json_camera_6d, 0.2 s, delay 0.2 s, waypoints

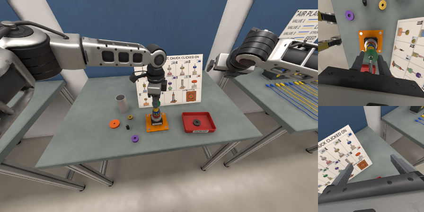R 278 -151 458, 23 -7 97, 95 21 -21, 110. L -13 -19 499, 0 70 72, 12 -71 69, 39. Base. Head 0 46. Camera 509, 0 -70 -72
{"right": {"position": [0.278, -0.151, 0.458], "rotation": [0.191, -0.974, -0.120, 0.955, 0.213, -0.208], "gripper": 0.110}, "left": {"position": [-0.013, -0.019, 0.499], "rotation": [-0.993, -0.083, 0.081, 0.116, -0.713, 0.692], "gripper": 0.039}, "base": [0.000, 0.000, 0.000], "head": [-0.001, 0.802]}

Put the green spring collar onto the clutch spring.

{"right": {"position": [0.277, -0.152, 0.458], "rotation": [0.190, -0.974, -0.123, 0.954, 0.213, -0.212], "gripper": 0.110}, "left": {"position": [-0.015, -0.017, 0.500], "rotation": [-0.992, -0.090, 0.086, 0.125, -0.712, 0.691], "gripper": 0.026}, "base": [0.001, 0.000, 0.000], "head": [-0.002, 0.801]}
